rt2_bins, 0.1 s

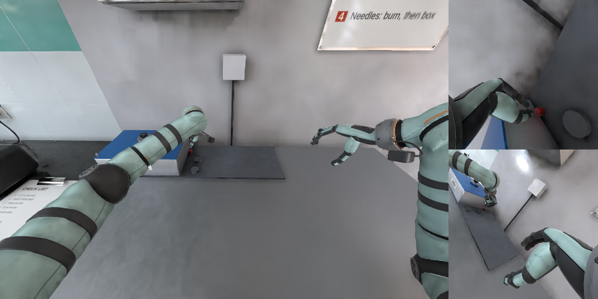R 515 -270 187, 20 26 -94, 86 41 30, 62, tips 13 2 105, 18 77 105, 3 77 105. L 723 162 56, 1 37 -93, -100 2 0, 1, tips 13 -29 105, 13 -49 106, 5 -37 62. Base. Head 1 27. Camera 181 1 446, 79 2 -61, 2 -100 -1

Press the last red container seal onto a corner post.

0 128 128 128 128 128 128 59 128 128 128 128 128 128 128 128 128 128 129 126 131 127 129 240 128 131 128 128 125 128 128 128 128 128 128 128 128 128
